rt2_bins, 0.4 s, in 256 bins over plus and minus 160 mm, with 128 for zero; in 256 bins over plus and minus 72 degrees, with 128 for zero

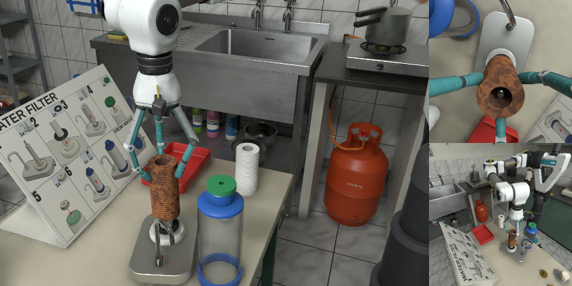R 510 97 192, 0 0 -100, 100 -6 0, 50, tips 0 -31 198, 27 16 199, -28 16 199. Camera 229 685 618, 25 -83 -49, -96 -29 0

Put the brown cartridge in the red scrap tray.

0 128 129 137 128 128 128 204 128 128 128 128 128 128 128 128 128
